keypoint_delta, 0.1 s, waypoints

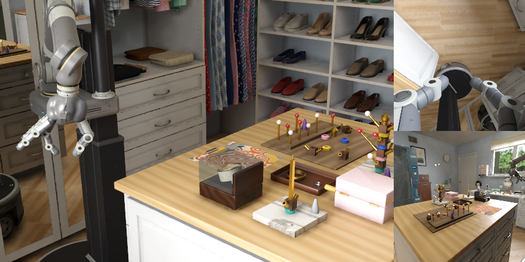R -394 589 1483, -14 99 6, -99 -14 -6, 38, tips 0 -32 175, 30 124 157, 0 30 178, -30 125 157. Base. Camera 823, -1 34 94, 100 2 0

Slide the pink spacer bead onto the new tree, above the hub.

Rt500500500i500500500m500500500r500500500 B492500496
